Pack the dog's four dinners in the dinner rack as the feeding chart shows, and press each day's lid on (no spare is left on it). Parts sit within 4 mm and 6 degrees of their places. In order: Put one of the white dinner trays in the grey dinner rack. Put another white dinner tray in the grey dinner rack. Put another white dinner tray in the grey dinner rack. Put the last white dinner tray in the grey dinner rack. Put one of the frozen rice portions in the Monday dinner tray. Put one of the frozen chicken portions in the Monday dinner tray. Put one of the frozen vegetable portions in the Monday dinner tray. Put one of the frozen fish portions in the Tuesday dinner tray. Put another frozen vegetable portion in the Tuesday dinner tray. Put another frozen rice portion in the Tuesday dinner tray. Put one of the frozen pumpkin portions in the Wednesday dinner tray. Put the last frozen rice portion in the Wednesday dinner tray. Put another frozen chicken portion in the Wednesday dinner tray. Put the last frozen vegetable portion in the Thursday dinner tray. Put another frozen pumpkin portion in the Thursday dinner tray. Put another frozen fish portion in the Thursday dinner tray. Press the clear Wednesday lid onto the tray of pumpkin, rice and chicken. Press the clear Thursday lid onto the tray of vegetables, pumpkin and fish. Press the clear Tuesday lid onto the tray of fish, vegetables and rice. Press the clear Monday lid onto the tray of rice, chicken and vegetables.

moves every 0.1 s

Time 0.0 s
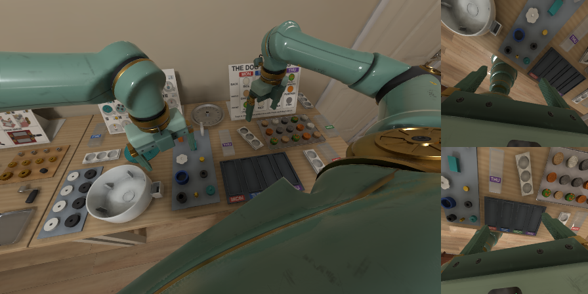C553 R536589354500600500584499555110e601546324 L467584304500600500584500555110e408515263

R500500500500500500464
R504502500
R510506500
R518511501 L500499499
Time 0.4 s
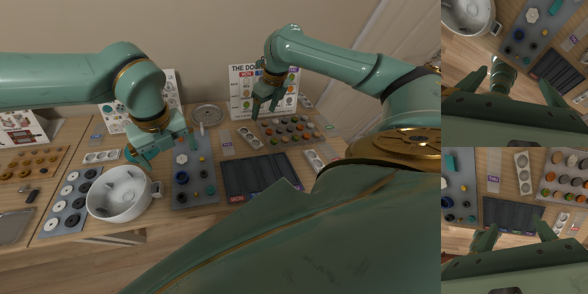C553 R539591354501600500583499555074e603546323 L467584304500600500584500555110e409516263

R526516501
R533520501
R538522501
R542524502
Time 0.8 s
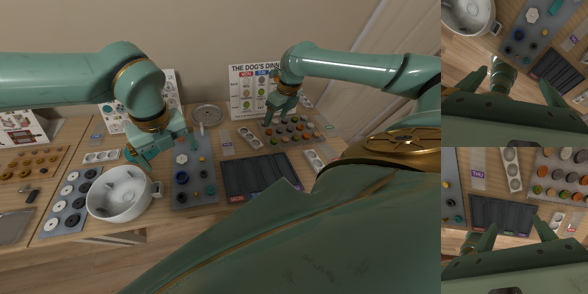C553 R554601355501600500583499555074e611539314 L467584304500600500584500555110e408515263

R543526502500499500500
R543526502
R542526503
R541525503
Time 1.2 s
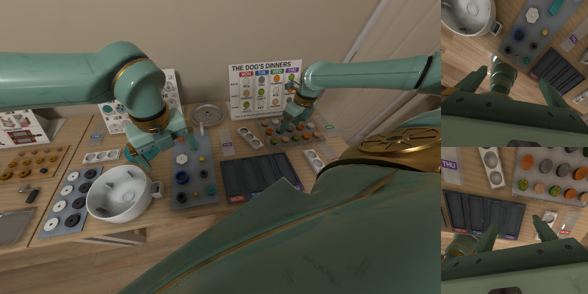C553 R572612356500600500583500556074e616530307 L467584304500600500584500555110e408515263

R541525502
R538524501
R532520501
R525515501
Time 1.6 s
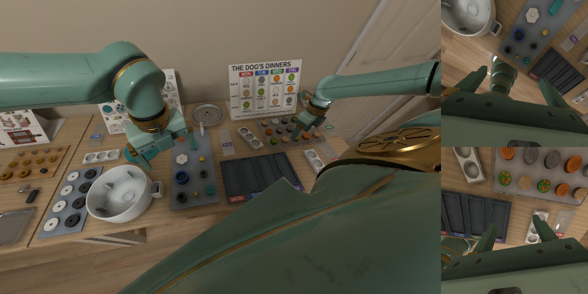C553 R587622357500600500583500556074e617528305 L467584304500600500584500555110e408515263

R518510501
R510505501
R504501500
hold
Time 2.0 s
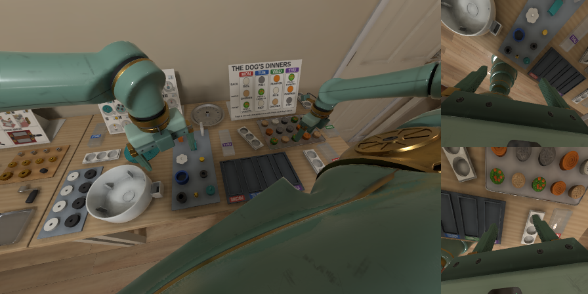C553 R591624358500600500583500556074e617528305 L467584304500600500584500555110e408515263

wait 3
B500500499
B503501494
B508502486
B514503477
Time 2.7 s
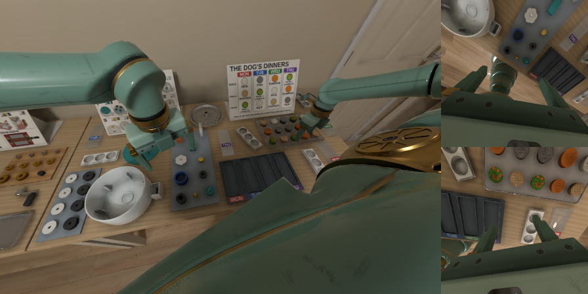C553 R591624358500600500583499556074e617528305 L467584304500600500584500555110e408515263

B519505468
B523506461
B526506455
B528506451
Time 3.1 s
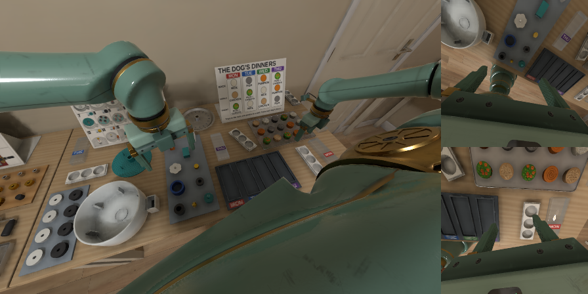C553 R591624358501600500583499556074e617528305 L467584304500600500584500555110e409515263

B529507448
B530507448
B529506450
B527506454
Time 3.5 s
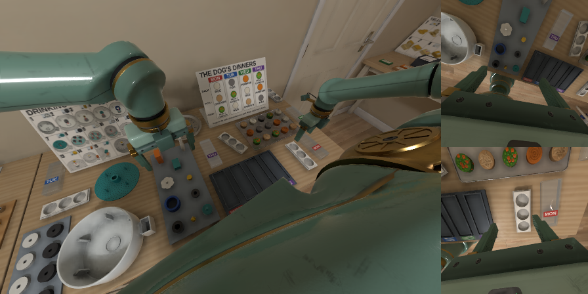C553 R591624358500600500583499556074e618528304 L467584304500600500584500555110e408515266

B523506459
B519505466
B515503475
B510502484
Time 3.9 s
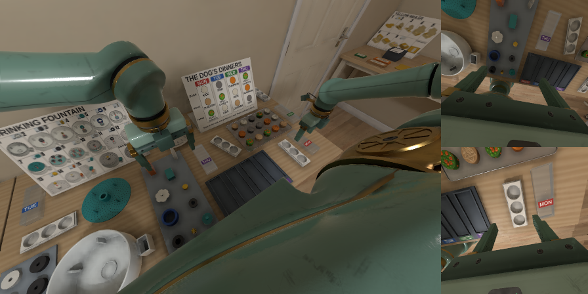C553 R591624358500600500583499556074e617528305 L467584304500600500584500555110e409515263

hold
hold
hold
hold
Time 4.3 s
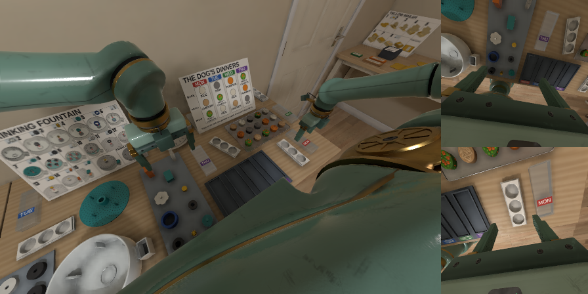C553 R591624358500600500583499556074e617528305 L467584304500600500584500555110e408515263

R500500500
hold
hold
hold
